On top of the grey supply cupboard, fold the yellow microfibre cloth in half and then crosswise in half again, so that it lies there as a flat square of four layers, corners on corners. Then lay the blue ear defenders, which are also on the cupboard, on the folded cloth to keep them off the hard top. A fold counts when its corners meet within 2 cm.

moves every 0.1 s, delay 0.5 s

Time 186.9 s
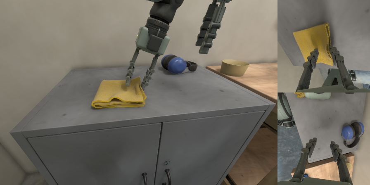C530 R548513348497598521520480596050e609489287 L498543342469595497595531508040e448482294

R500500501500501501500 L462465483507500492503e443481474
R503502510500504503500 L451480480504500494500e439490473
R509502520501508505500 L447490477503500496505e440497472
R515503534502514509500 L445493476502500498500e442502471
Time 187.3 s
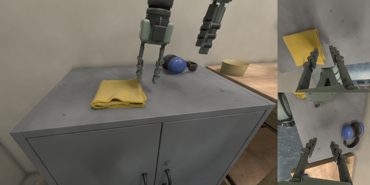C530 R548513348497598521520480596050e609489287 L506536344490599503599509509040e444481293

R519505546503520512500 L444493476501500498500e446506469
R522507552502522514500 L444495477501500498500e448510467
R523507553502522515500 L444495477501500498503e451515466
R523507553502522515500 L444494476501500499500e455518464
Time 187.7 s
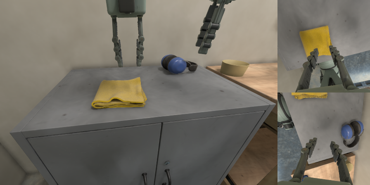C530 R549514351495598521524481595050e610489287 L489522337502599514600497509044e421472282

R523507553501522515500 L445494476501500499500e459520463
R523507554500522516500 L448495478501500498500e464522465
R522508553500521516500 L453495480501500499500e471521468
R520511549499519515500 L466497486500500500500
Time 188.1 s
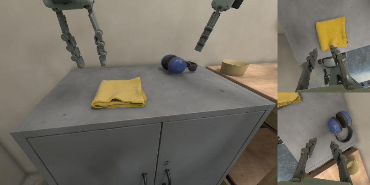C530 R557516371484595526554487583050e610493290 L465519326506598519599492508047e396475268

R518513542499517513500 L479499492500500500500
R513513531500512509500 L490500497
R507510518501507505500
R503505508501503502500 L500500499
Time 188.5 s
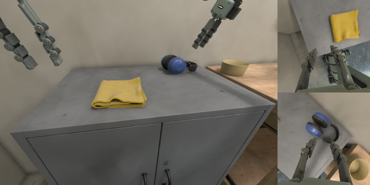C530 R568519394471590533579504561050e605496297 L442516316510597522599488508048e377484251

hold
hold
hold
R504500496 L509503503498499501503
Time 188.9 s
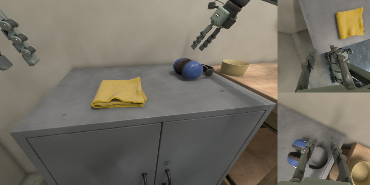C530 R574524410463585537588519543050e596501306 L434515313511597523599487507048e371490244

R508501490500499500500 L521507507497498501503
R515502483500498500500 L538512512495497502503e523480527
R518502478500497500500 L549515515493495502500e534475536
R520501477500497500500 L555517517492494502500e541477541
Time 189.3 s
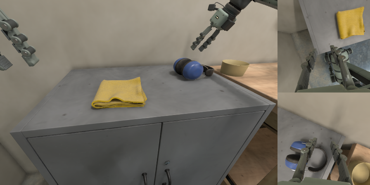C530 R575525411463584539589520542050e595502307 L434515313510597523599487508048e371489244

R518502479499497500500 L555518518492495502500e546482542
R512501485 L556518518493495503500e550486541
R507501491 L554520516493494503500e550492539
R504500495 L544529513494495502500e539500533
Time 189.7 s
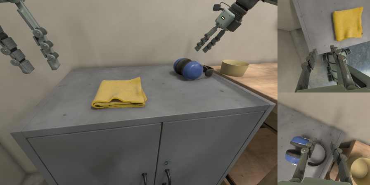C530 R579526406463584538588519543050e602503303 L446520317507598517599491512049e377485251

R501500499500499500500 L531537510497497501500e525507525
R499500500 L515534505499499500500e510509515
L504526502e500508507
L500519500e496506503
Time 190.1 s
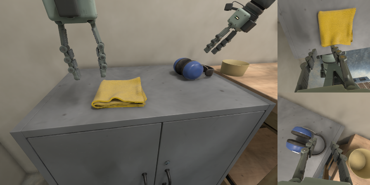C530 R586526398461585537587519546050e611504296 L470527324501600505598498521051e397476270

L500514500e496504501
L500509500
L500506500500500499507
L501504500
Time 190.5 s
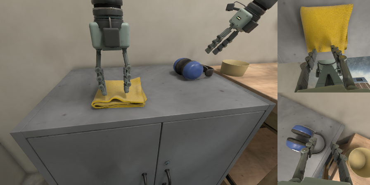C530 R587526397461585537586519547050e612505295 L481541328499600500597501525051e411478281

L502502501500500500513
L504502501
L504502501500500500508
L503502501
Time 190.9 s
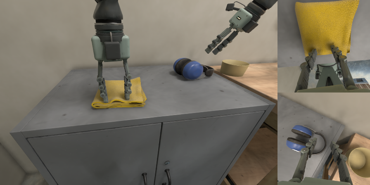C530 R586526397461585537586519547050e612505295 L481547328500600500597500525051e410479283

L502502501
hold
L501500500
L500493500
